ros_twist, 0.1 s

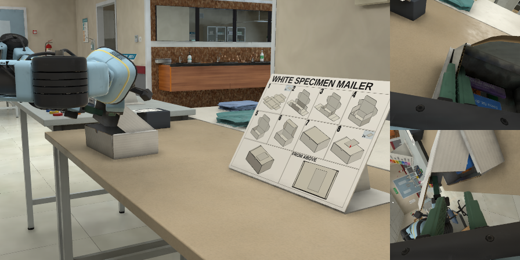R 522 -138 171, 26 83 -50, -22 -45 -87, 29. L 584 130 119, 94 4 -35, 8 -99 11, 2. Base. Camera 3 -1356 331, 54 82 -17, 83 -55 0

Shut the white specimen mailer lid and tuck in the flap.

right_twist: {linear: {x: 0.017, y: 0.010, z: 0.029}, angular: {x: 0.49, y: 0.34, z: 0.22}}
right_gripper: {position: 0.026}
left_twist: {linear: {x: 0.000, y: 0.000, z: 0.000}, angular: {x: 0.00, y: 0.00, z: 0.00}}
left_gripper: {position: 0.002}
cmd_vel: {linear: {x: 0.000, y: 0.000}, angular: {z: 0.00}}
